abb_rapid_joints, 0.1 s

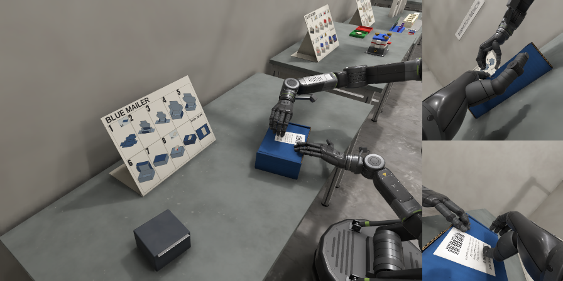R joints 68 18 -71 60 136 -55 -83, 538 66 891, -3 60 -80, -4 80 60, 42, tips 16 19 125, 21 76 126, 4 77 125, -12 76 121, -27 79 110. L joints -1 23 -46 119 -62 -52 72, 421 84 810, 73 -1 -68, -68 4 -73, 65, tips 116 -42 49, 23 -120 117, 4 -122 122, -16 -118 118, -31 -111 97. Torso joints 267. Base. Camera 428 1034 1550, 31 -74 -60, -92 -39 1
T_ROB_R: MoveAbsJ [67.9,18.0,-71.2,59.8,136.4,-54.5,-82.6], vmax, fine, tool0;
T_ROB_R: g_MoveTo 42.5;
T_ROB_R: Set_thumb [16.2,18.9,124.5];
T_ROB_R: Set_index [21.0,76.1,125.6];
T_ROB_R: Set_middle [3.5,76.6,125.1];
T_ROB_R: Set_ring [-12.3,76.3,121.3];
T_ROB_R: Set_little [-27.5,78.5,109.5];
T_ROB_L: MoveAbsJ [-0.8,23.1,-46.3,119.5,-62.2,-51.9,71.9], vmax, fine, tool0;
T_ROB_L: g_MoveTo 64.6;
T_ROB_L: Set_thumb [115.7,-41.6,49.1];
T_ROB_L: Set_index [22.8,-120.3,117.3];
T_ROB_L: Set_middle [4.0,-122.0,121.9];
T_ROB_L: Set_ring [-16.0,-117.8,118.2];
T_ROB_L: Set_little [-31.5,-111.5,97.1];
Set_torso [266.5];
Set_base [0.0,0.0,0.0];

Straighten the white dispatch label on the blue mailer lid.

T_ROB_R: MoveAbsJ [68.1,16.6,-70.7,56.6,136.4,-55.8,-84.0], vmax, fine, tool0;
T_ROB_R: g_MoveTo 51.4;
T_ROB_R: Set_thumb [11.4,10.4,124.7];
T_ROB_R: Set_index [21.0,76.3,125.6];
T_ROB_R: Set_little [-28.0,79.2,109.0];
T_ROB_L: MoveAbsJ [-0.6,23.0,-46.2,119.0,-60.0,-52.2,71.1], vmax, fine, tool0;
T_ROB_L: g_MoveTo 48.0;
T_ROB_L: Set_thumb [115.9,-41.8,48.8];
T_ROB_L: Set_index [23.2,-110.2,122.4];
T_ROB_L: Set_middle [7.3,-106.9,127.6];
T_ROB_L: Set_ring [-3.9,-106.3,123.2];
T_ROB_L: Set_little [-31.2,-111.2,97.4];
Set_base [0.0,0.1,0.0];
